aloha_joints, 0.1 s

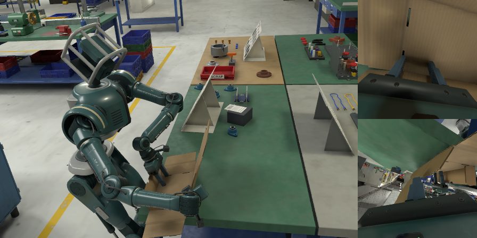R joints 52 41 -23 48 -77 110 -127, 517 -323 124, -11 86 -50, -80 -38 -47, 0. L joints 80 -11 -107 99 -124 89 -62, 336 -118 23, 41 3 -91, 5 -100 -1, 58. Torso joints 366. Base. Camera 748 -1329 986, -23 86 -46, 97 21 -8
[1.398, -0.190, -1.862, 1.725, -2.159, 1.549, -1.081, 0.53, 0.910, 0.710, -0.405, 0.844, -1.338, 1.924, -2.216, 0.00, 0.366, 0.000, 0.000, 0.000]

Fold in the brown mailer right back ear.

[1.385, -0.205, -1.881, 1.689, -2.150, 1.543, -1.101, 0.54, 0.917, 0.703, -0.407, 0.833, -1.335, 1.928, -2.218, 0.01, 0.365, 0.000, 0.000, 0.000]
